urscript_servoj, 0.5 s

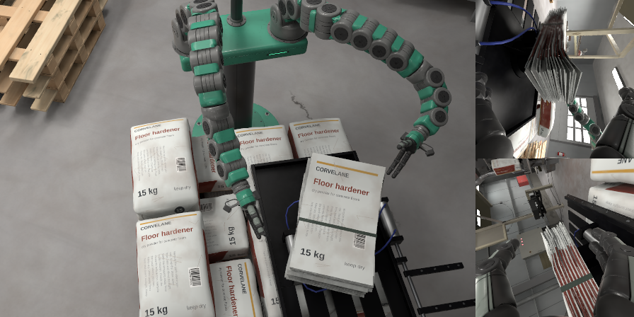R joints -15 21 13 18 -34 -11 -157, 983 -146 877, 94 21 -28, -31 14 -94, 112, tips 0 -65 145, 12 64 147, -12 64 147. L joints 10 27 19 8 71 32 60, 839 371 900, 54 -83 -17, 3 -18 98, 126, tips 0 100 127, 12 -99 131, -12 -99 131. Camera 1551 -365 2250, -53 13 -84, 22 98 1
servoj([-0.2570, 0.3692, 0.2354, 0.3204, -0.5927, -0.1896, -2.7393]) # right
rq_move(29) # right
set_thumb([0.000, -0.065, 0.145]) # right
set_index([0.012, 0.064, 0.147]) # right
set_middle([-0.012, 0.064, 0.147]) # right
servoj([0.1750, 0.4755, 0.3266, 0.1339, 1.2350, 0.5623, 1.0417]) # left
rq_move(0) # left
set_thumb([0.000, 0.100, 0.127]) # left
set_index([0.012, -0.099, 0.131]) # left
set_middle([-0.012, -0.099, 0.131]) # left

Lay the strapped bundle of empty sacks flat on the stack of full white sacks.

servoj([-0.3348, 0.4511, 0.2408, 0.2552, -0.5222, -0.2445, -2.8806]) # right
set_thumb([0.000, -0.065, 0.146]) # right
set_index([0.012, 0.064, 0.146]) # right
set_middle([-0.012, 0.064, 0.146]) # right
servoj([0.2659, 0.5318, 0.2453, 0.1172, 1.5028, 0.5752, 1.0766]) # left
set_thumb([0.000, 0.101, 0.127]) # left
set_index([0.012, -0.101, 0.129]) # left
set_middle([-0.012, -0.101, 0.129]) # left
